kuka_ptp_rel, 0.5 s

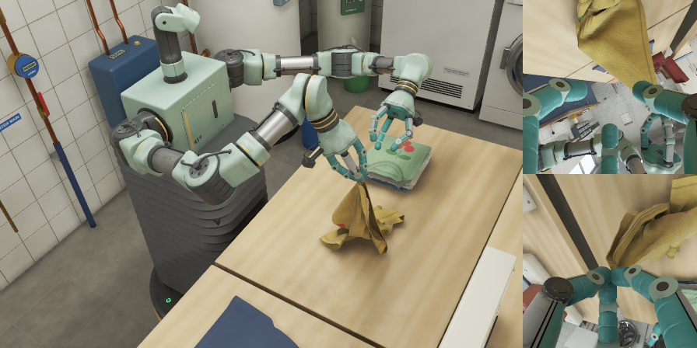R joints 102 17 -68 80 117 -122 -30, 626 -58 1083, 46 11 -88, -61 76 -23, 0, tips 0 -7 148, 7 5 146, -6 1 147. L joints 82 41 -61 67 -83 100 -3, 591 166 1010, -1 -85 -53, 100 -1 0, 50, tips 0 33 147, 29 -16 147, -28 -16 147. Torso joints 254. Base. Camera 1013 -897 1900, -47 59 -65, 83 56 -9

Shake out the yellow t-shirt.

R: PTP_REL {A1 5.23, A2 1.84, A3 3.49, A4 4.60, A5 0.65, A6 -1.56, A7 -7.78}
R: GRIP(34.7)
L: PTP_REL {A1 0.01, A2 -0.03, A3 -0.02, A4 -0.05, A5 -0.01, A6 0.01, A7 -0.03}
L: GRIP(50.0)
